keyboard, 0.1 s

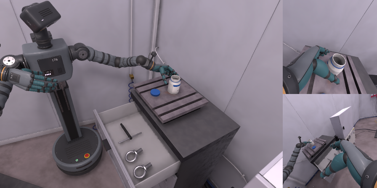R -399 471 648, 53 52 67, 80 -4 -60, 96, tips 15 -12 123, 21 106 124, 4 106 125, -13 107 122, -28 104 102. L 215 639 913, 60 57 -56, -69 0 -73, 96, tips 15 12 123, 21 -106 124, 4 -106 125, -13 -107 122, -28 -104 102. Camera 1017, 3 65 76, 100 -4 0

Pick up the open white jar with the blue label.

L> d6 f5 s5
